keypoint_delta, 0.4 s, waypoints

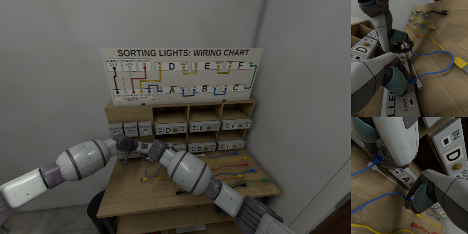R -13 633 594, 38 92 8, 4 -11 99, 2, tips 22 43 153, 24 74 155, 9 56 78. L -169 638 634, -3 88 48, -98 6 -17, 0, tips 22 -43 153, 24 -73 154, 9 -54 81. Base. Head 0 29. Camera 696, 0 48 88, 100 0 0

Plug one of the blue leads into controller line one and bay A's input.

R501500500499499504499500496t502510497i502489497m500500500 L500500504496500500505499502t502477492i504521492m500499498 B500500500
